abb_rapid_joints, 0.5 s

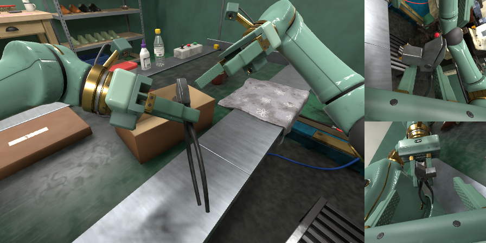R joints 107 20 -48 56 -94 137 -81, 599 -80 983, -57 76 -31, 75 32 -58, 95. L joints 109 40 -69 115 128 -49 34, 529 -25 942, 1 -93 -38, -72 -26 64, 28. Torso joints 75. Head -3 37. Camera 292 -4 1113, 79 -4 -61, -5 -100 0
T_ROB_R: MoveAbsJ [107.5,20.4,-48.1,56.5,-94.1,137.4,-80.7], vmax, fine, tool0;
T_ROB_R: g_MoveTo 95.1;
T_ROB_L: MoveAbsJ [108.9,40.5,-68.9,115.0,127.6,-49.3,34.4], vmax, fine, tool0;
T_ROB_L: g_MoveTo 28.0;
Set_torso [75.1];
Set_head [-2.9,37.2];

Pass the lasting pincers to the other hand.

T_ROB_R: MoveAbsJ [108.5,22.9,-48.8,58.4,-95.6,137.2,-79.0], vmax, fine, tool0;
T_ROB_L: MoveAbsJ [109.9,41.7,-69.7,116.1,126.3,-47.7,38.1], vmax, fine, tool0;
T_ROB_L: g_MoveTo 18.2;
